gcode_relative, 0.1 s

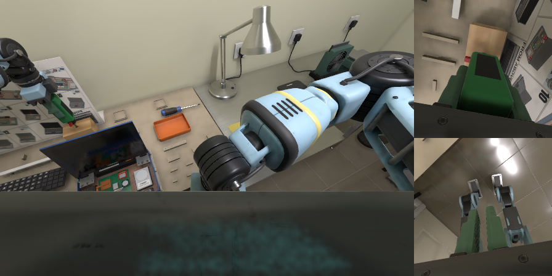R 227 -22 972, 1 0 -100, 0 -100 0, 11. L 543 543 989, 0 0 -100, 90 43 0, 42. Base. Head 0 54. Camera 108 0 1416, 58 0 -81, 0 -100 0

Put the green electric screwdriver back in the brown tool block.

T2 G91 G1 X0.0 Y0.0 Z0.0 A0.0 B0.0 C0.0 S31.9
